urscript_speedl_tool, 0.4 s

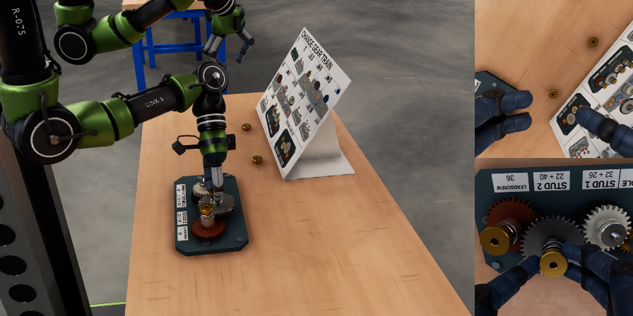R -60 614 842, 0 100 0, -18 0 98, 19, tips 0 -21 145, 12 15 146, -12 15 147. L -29 447 1157, 0 100 0, 80 0 61, 38, tips 0 28 130, 12 -27 130, -12 -27 131. Base. Camera 698, -1 53 85, 100 2 0

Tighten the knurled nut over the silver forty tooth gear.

speedl(in_tool([0.001, -0.002, 0.000, 0.00, 0.00, 0.02]), a=5) # right
rq_move(210) # right
set_thumb([0.000, -0.037, 0.010]) # right
set_index([0.000, 0.026, 0.007]) # right
set_middle([0.000, 0.027, 0.008]) # right
speedl(in_tool([0.000, 0.000, 0.000, 0.00, 0.00, 0.00]), a=5) # left
rq_move(180) # left
set_thumb([0.000, 0.000, 0.000]) # left
set_index([0.000, 0.000, 0.000]) # left
set_middle([0.000, 0.000, 0.000]) # left
set_base([0.000, 0.000, 0.000])
